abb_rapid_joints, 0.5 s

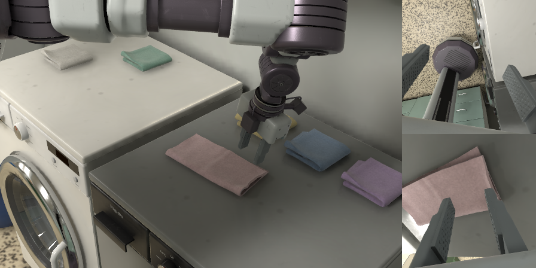R joints 82 96 -113 102 -50 3 -35, 303 -530 69, 16 16 -97, -76 -61 -22, 41. L joints 124 18 -118 85 -76 33 169, 551 138 353, 0 0 -100, 27 -96 0, 104. Torso joints 839. Camera -601 -439 738, 82 1 -57, 3 -100 2
T_ROB_R: MoveAbsJ [82.0,96.3,-112.5,102.0,-49.9,3.2,-35.3], vmax, fine, tool0;
T_ROB_R: g_MoveTo 41.1;
T_ROB_L: MoveAbsJ [124.0,17.6,-118.3,85.1,-76.1,33.4,169.4], vmax, fine, tool0;
T_ROB_L: g_MoveTo 104.0;
Set_torso [839.0];

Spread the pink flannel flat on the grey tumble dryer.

T_ROB_R: MoveAbsJ [80.2,83.2,-109.5,102.1,-56.1,-6.8,26.0], vmax, fine, tool0;
T_ROB_L: MoveAbsJ [124.0,17.7,-118.2,85.3,-76.1,33.4,169.6], vmax, fine, tool0;
